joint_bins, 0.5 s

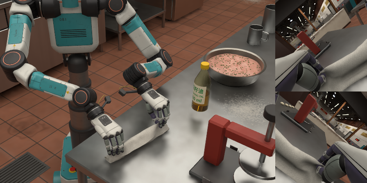R joints 71 7 -86 69 35 -37 44, 645 162 47, 24 18 -95, 76 58 30, 0, tips 17 44 119, 21 60 122, 4 58 122, -12 54 119, -28 56 107. L joints 14 37 -18 118 -8 -88 61, 519 330 48, 24 18 -96, -76 -58 -30, 0, tips 16 -44 119, 21 -59 122, 4 -56 122, -12 -52 120, -27 -55 107. Torso joints 425. Camera 1591 122 914, -83 10 -55, 11 99 1

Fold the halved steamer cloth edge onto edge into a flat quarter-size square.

140 103 118 81 204 102 71 0 128 128 128 128 128 128 128 128 128 128 128 128 128 128 128 140 121 139 106 177 110 110 0 128 128 128 128 128 128 128 128 128 128 128 128 128 128 128 128
